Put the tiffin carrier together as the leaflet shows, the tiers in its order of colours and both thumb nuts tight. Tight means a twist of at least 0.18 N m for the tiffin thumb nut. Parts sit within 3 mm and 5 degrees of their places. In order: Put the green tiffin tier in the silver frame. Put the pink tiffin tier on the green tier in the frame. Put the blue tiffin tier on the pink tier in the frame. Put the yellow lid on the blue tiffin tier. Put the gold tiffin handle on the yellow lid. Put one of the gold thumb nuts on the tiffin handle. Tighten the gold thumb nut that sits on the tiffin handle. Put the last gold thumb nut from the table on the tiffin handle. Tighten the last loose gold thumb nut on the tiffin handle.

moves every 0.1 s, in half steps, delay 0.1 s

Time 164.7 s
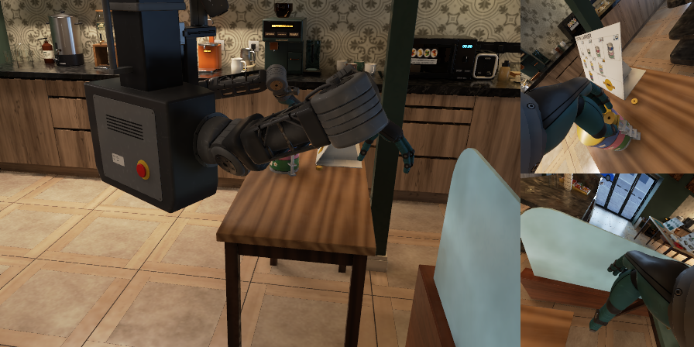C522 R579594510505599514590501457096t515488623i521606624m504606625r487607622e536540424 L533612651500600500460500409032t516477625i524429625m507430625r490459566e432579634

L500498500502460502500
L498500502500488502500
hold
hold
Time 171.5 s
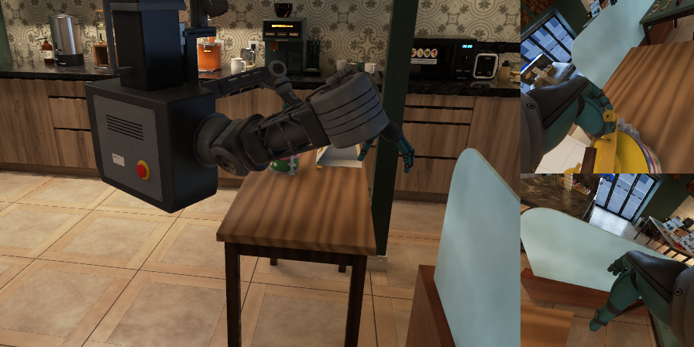C522 R579594510505599514590501457096t515488623i521606624m504606625r487607622e536541424 L532613651500600499426501568021t516471624i523435625m506435625r490457556e440579630

hold
L498494500500494500500t499493498i500503499m500503499
L498490502500484500500t499497500i500501500m500501500
L497490503502452500500t500501500i500499500m500499500e441506534
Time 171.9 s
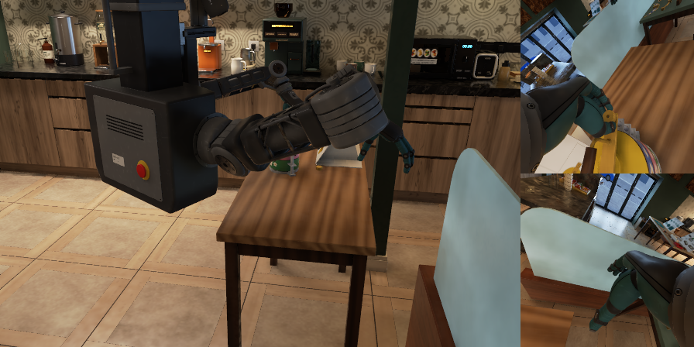C522 R579594510505599514590501457096t515488623i521606624m504606625r487607622e536541424 L532613651500600499423500564021t515471624i524435625m506434625r490457556e438580631

L497492503502422500500t501503500i500497500m500498500e411504544
L496498501500406498500t501503500i500497500m500497500
L498502500500404498500
L498502500500404498500t500502500
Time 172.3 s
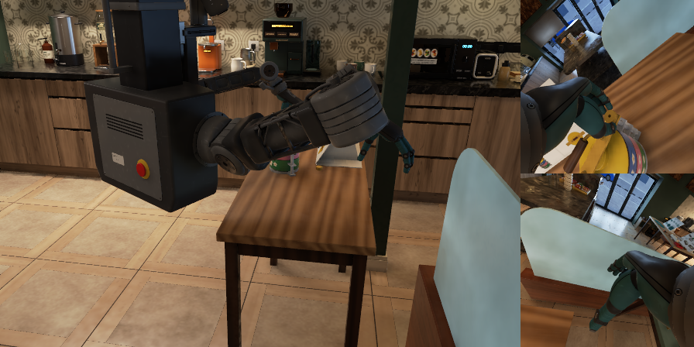C522 R579594510505599514590501457096t515488623i521606624m504606625r487607622e536540424 L532612651500600500401499510028t516474624i524431625m506431625r490457556e422580638

L500500498500404498500e482504506
L500500498500404498500i499500500e507520497
L502500498498398500500
L502500500500390500500m500499500
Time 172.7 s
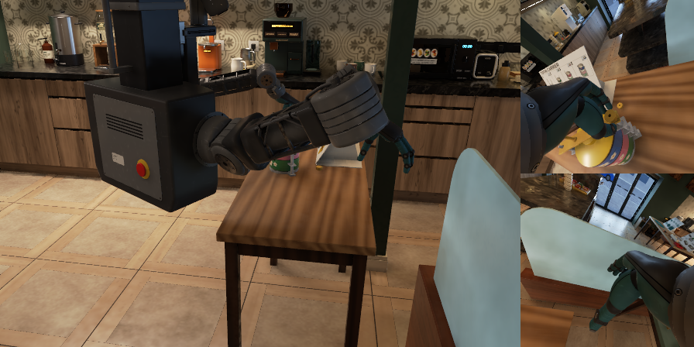C522 R579594510505599514590501457096t515488623i521606624m504606625r487607622e536540424 L532612651500600500416500446029t515475624i523431625m506431625r490457556e421581639

L504500501500386500500r500501502
L504500499502390500500t500501500i501500500m500499500r500502505e577478466
L502500498502424500500t500502500i501499500m500499500r500503506
L500498500502466500500m500499500r500501506
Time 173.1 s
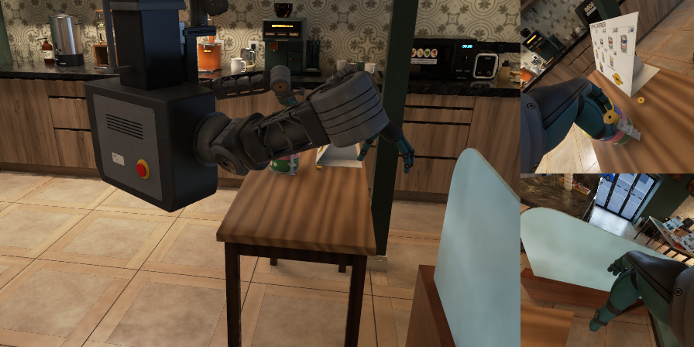C522 R579594510505599514590501457096t515488623i521606624m504606625r487607622e536540424 L533612651501600501473501404031t515476624i524430625m506430625r490460561e434578633

L498502502500492502500r500500505
Li500499500
Lr500500502
Lt500501501
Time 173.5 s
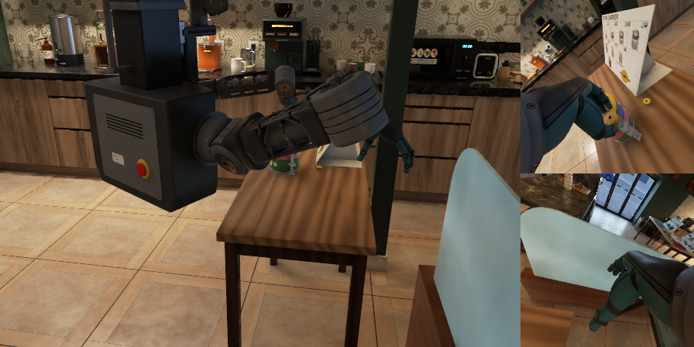C522 R579594510505599514590501457096t515488623i521606624m504606625r487607622e536540424 L532612651500600501474501403032t515477624i524429625m506429625r490459565e435578633

L500502500t500497501i500504500m500504500
L500506500500502500500t500489500i500511500m500511500r500500501e500494502
L500512498500504500500t500496500i500504500m500503500
L498508500500504500500t500494498i500502499m500502499r500500499
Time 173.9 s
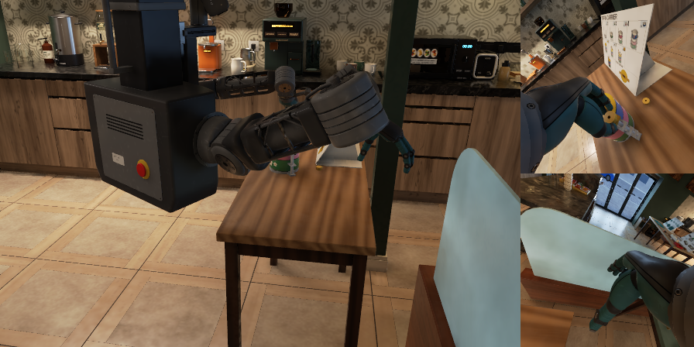C522 R579594510505599514590501457096t515488623i521606624m504606625r487607622e536541424 L533613651500600501472501404023t515473625i524435625m506435625r490460566e435577633

L498504502500506500500t501491497i499501499m500501498r500500497
L500502502500506500500t501489497i499503499m500504498
L500500502500512500500t500492498m500503499r500500497
L500500502500546500500t500491498i499504499r500500497
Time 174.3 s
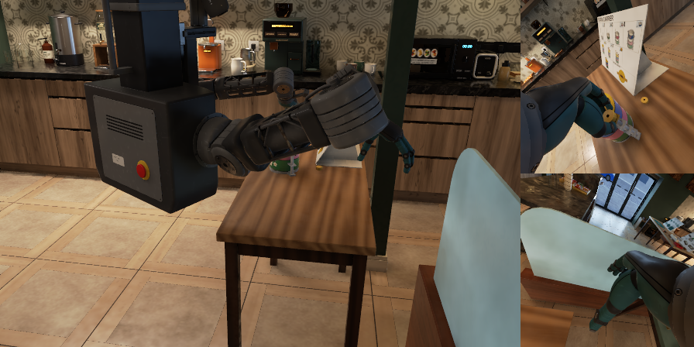C522 R579594510505599514590501457096t515488623i521606624m504606625r487607622e536541424 L532614651500600501465501406021t516471624i523435625m506436624r490459563e433577634

L498500502500586500500
L496500501500608500500m500503499r500500497
L498500502498612500500t500491498i500505499e444512521
L498500502498606500500m500504499r500499497e464504513
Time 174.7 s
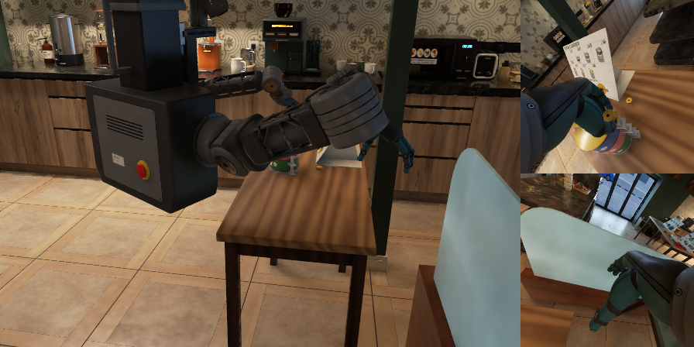C522 R579594510505599514590501457096t515488623i521606624m504606625r487607622e536541424 L532613651499600501416500445020t516470624i523434625m506435624r490459559e422580639

L498500502498602500500
L500500500500598500500
L500500500498598500500t498493498r500499498
L500500500498596500500
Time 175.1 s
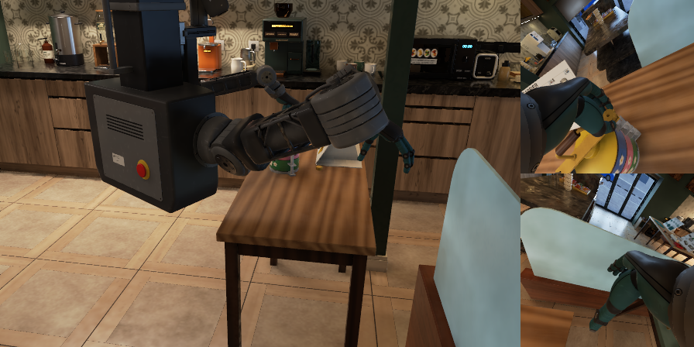C522 R579594510505599514590501457096t515488623i521606624m504606625r487607622e536540424 L532613651499600501401499511020t516470624i524434625m506435625r490458557e423583638

L500500500498592500500
L500500500500586500500
L500500500500574500500e581464456
L500500500500544500500
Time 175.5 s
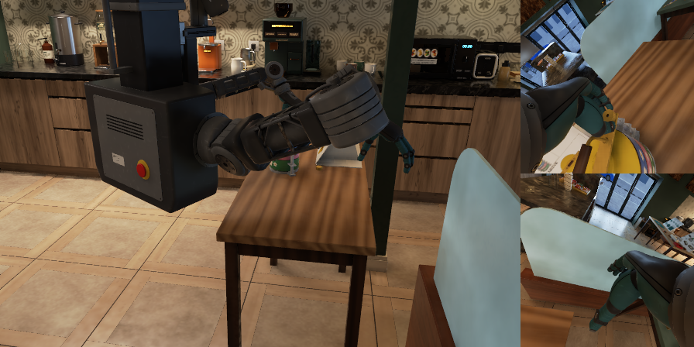C522 R579594510505599514590501457096t515488623i521606624m504606625r487607622e536540424 L532613651500600499427501568020t514470624i524435625m506435625r490458556e438580631

L500498500
hold
hold
L500494500500494500500t501493498i499504499r500499500
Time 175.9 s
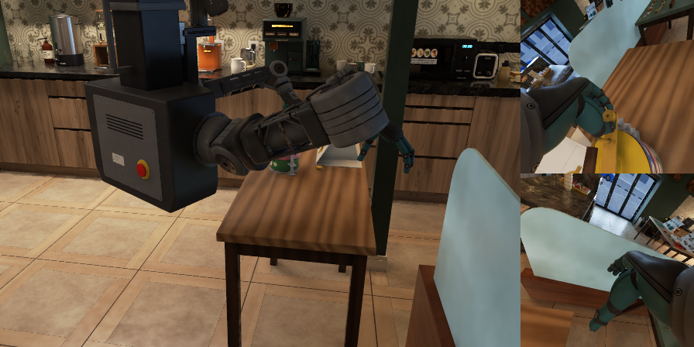C522 R579594510505599514590501457096t515488623i521606624m504606625r487607622e536540424 L532613651500600499429500570020t514470624i524435625m506435625r490458556e441578629

L500488500500484500500t500497499i500502499m500502499
L500490500500456500500t500501500i500499500m500499500r500501500
L500492500502428500500t500502500i500497500m500497500r500501500e415516543
L498498500500410498500t500503500i500495500m500495500e411508544
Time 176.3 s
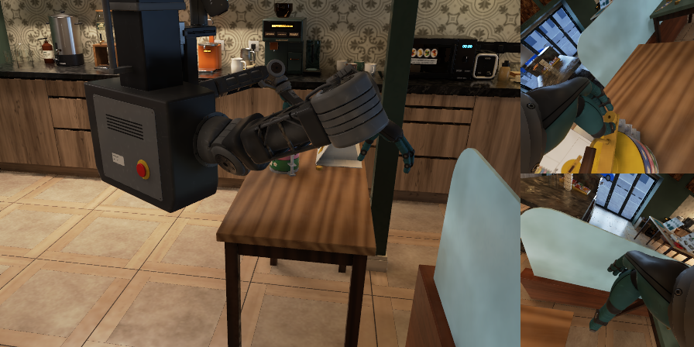C522 R579594510505599514590501457096t515488623i521606624m504606625r487607622e536540424 L532612651499600500412499547024t514472624i524433625m506434625r490458556e431580635

L498502498500408498500
L498502498500408498500t501503500i500498500r500500502
L498502498500408500500t501502500m500499500r500501505e471494510
L500500498498406500500t501502500i500499500r500501505e491502502
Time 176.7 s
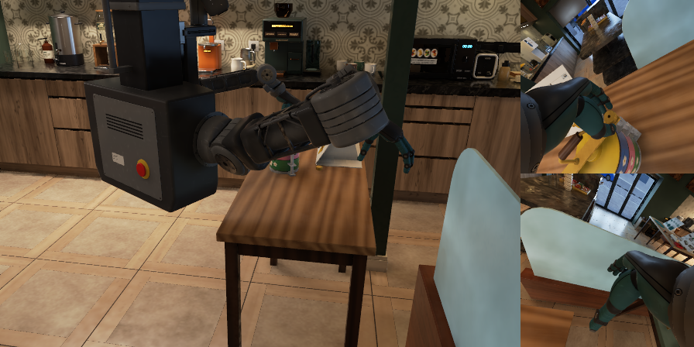C522 R579594510505599514590501457096t515488623i521606624m504606625r487607622e536540424 L532612651499600501403500477031t515476624i524430625m506430625r490459559e420579639

L502500498498402500500r500501506
L502500498500396500500m500499500r500501505
L504496501502390498500t500501501r500501504
L504500501502386500500
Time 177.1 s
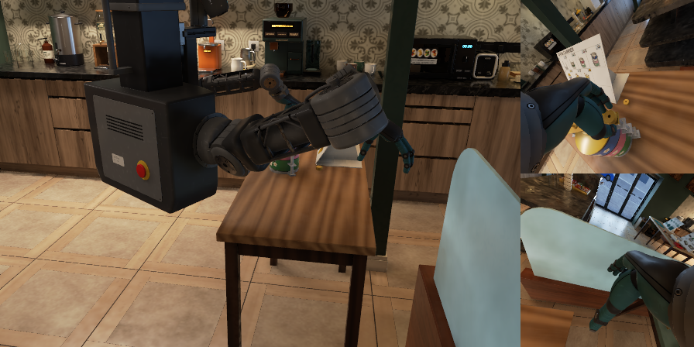C522 R579594510505599514590501457096t515488623i521606624m504606625r487607622e536541424 L532612651500600500435500424032t515477624i524429625m506429625r490460565e425577637

L502498500502404500500r500500501
L500498498502446500500
hold
L498502502500496502500
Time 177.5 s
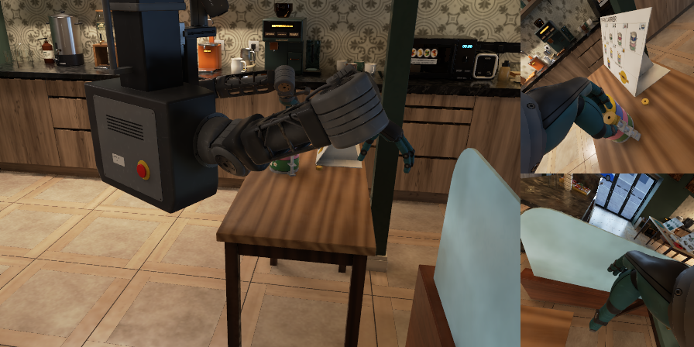C522 R579594510505599514590501457096t515488623i521606624m504606625r487607622e536541424 L532612651500600501474501404033t515477625i524429625m506429625r490460566e435576633

hold
hold
L500506500500504500500t500494500i499503501m500504501
L498510500t500489500i499511501m500511501
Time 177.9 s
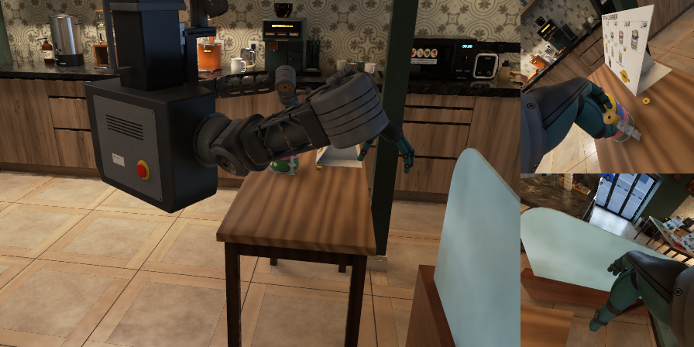C522 R579594510505599514590501457096t515488623i521606624m504606625r487607622e536541424 L533612651500600501474501404032t515476625i524429625m506429625r490460566e435576633

L498510500500506500500t500494499m500511500
L500504500500506500500t500500499i500507499m500506499
L500502500500508500500t501495499m500502499
L500502498500516500500t501489498i499504498m500502498r500500499
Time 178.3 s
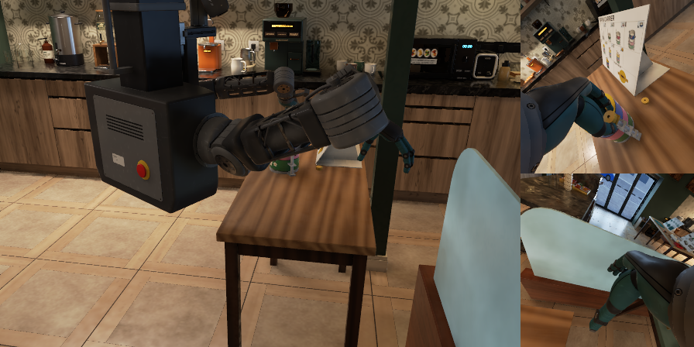C522 R579594510505599514590501457096t515488623i521606624m504606625r487607622e536541424 L532613651500600501470501405022t515474624i524436626m506437626r490460566e434577634

L500500498498550502500t501484496i499506498m500504498r500500497
L500500498498588502500i499507498m500505498e439506528
L498500500498608500500i499508498r500500497
L496502499500610498500t501487497r500500497e442508522
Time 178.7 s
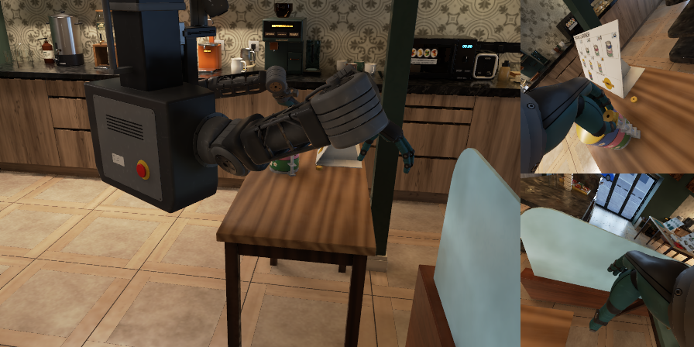C522 R579594510505599514590501457096t515488623i521606624m504606625r487607622e536540424 L532613651499600500421500439020t515470624i524435626m507436626r490460562e424579638

L498502500498606498500m499506498
L498502500498600500500r500500497
L500502500498596500500
L500502500500596500500r500499497
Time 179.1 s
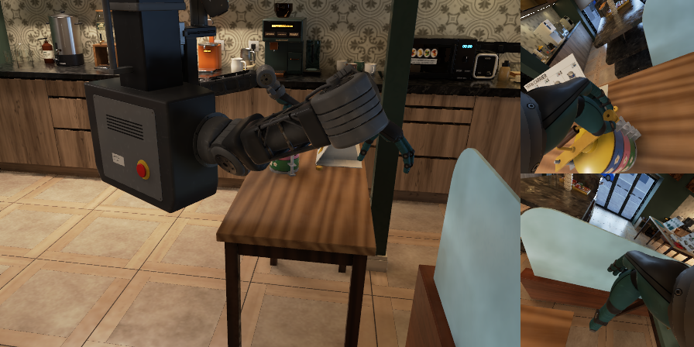C522 R579594510505599514590501457096t515488623i521606624m504606625r487607622e536541424 L532613651500600500400500496020t515470624i524435626m506436626r490460559e421582639

L500502500500596500500
L502502500500590500500
L502502500500584500500t500488497r500499499e582474463
L500502500500572500500
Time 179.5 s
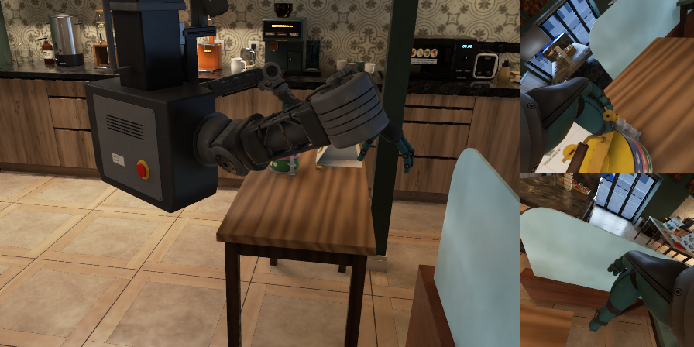C522 R579594510505599514590501457096t515488623i521606624m504606625r487607622e536540424 L532613651501600500421501561019t516470625i524435626m505436626r490458557e434581633

L500502498500544500500
Lr500499499
hold
L500502500
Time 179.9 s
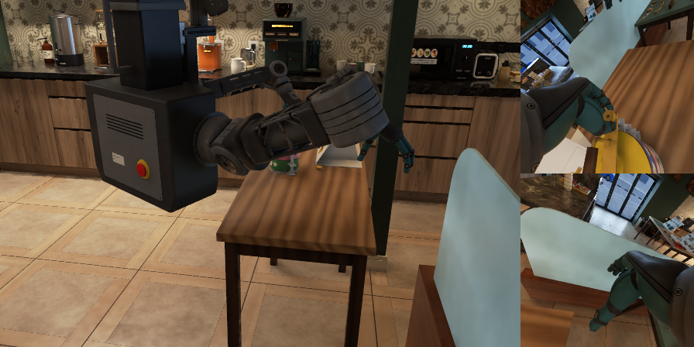C522 R579594510505599514590501457096t515488623i521606624m504606625r487607622e536540424 L532613651500600499429501570019t516471625i524436626m505437625r490457556e441578629

hold
Lt499489497i499507498m501504498
L500498498500496500500t499495499i499503499m500502499
L500492498500488500500t500501500i500499500m500499500
L500492500500464500500t500502500i500497500m499497500
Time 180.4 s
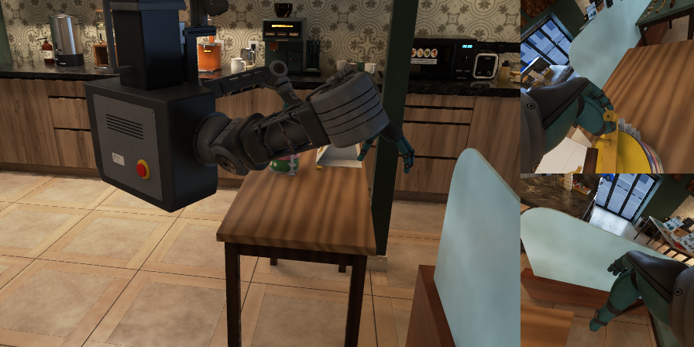C522 R579594510505599514590501457096t515488623i521606624m504606625r487607622e536540424 L532613651500600499427501568021t515472625i524435626m506436625r490457556e439579630

L498492502502434500500t501504500i500495500m500495500e421510544
L496498501500414500500t501506500i500493500m500493500r500501503
L496500499500408500500t500505499i500495500m501495500r500501505
L500500498498406498500t500502500i500498500r500501505
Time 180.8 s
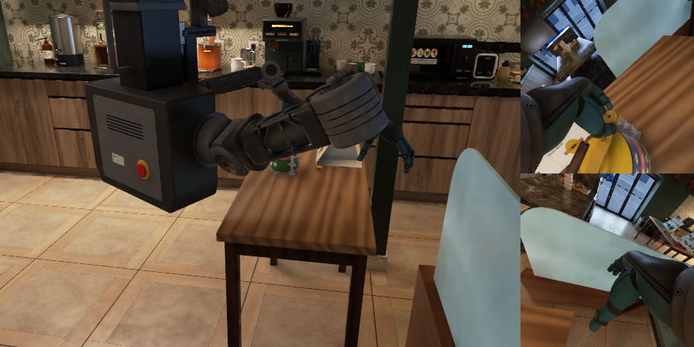C522 R579594510505599514590501457096t515488623i521606624m504606625r487607622e536541424 L532612651499600500402499521034t516478625i524429626m506430625r490458558e424580638

L500498498500406498500r500501506
L500500498500408498500t500499500r500501505e489506504
L500498498500406500500r500501504e511524494
L502502498498398500500
